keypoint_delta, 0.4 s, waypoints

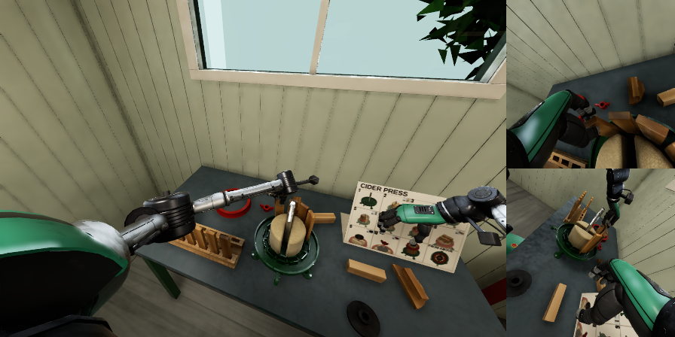R 466 500 324, 0 100 0, -86 0 51, 65, tips 15 6 124, 21 87 126, 4 87 126, -13 87 122, -27 89 109. L 113 539 513, 6 100 2, 19 1 -98, 9, tips 16 -32 124, 25 -56 126, 6 -56 125, -10 -43 56, -22 -42 51. Base. Camera 771, 0 58 81, 100 0 0

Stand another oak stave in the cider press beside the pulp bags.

R500500500496500502504500497t500500500m500500500r500501500l500500500 L518502501484500507487500490t502480493i497509496m500510495r500500500l501500500
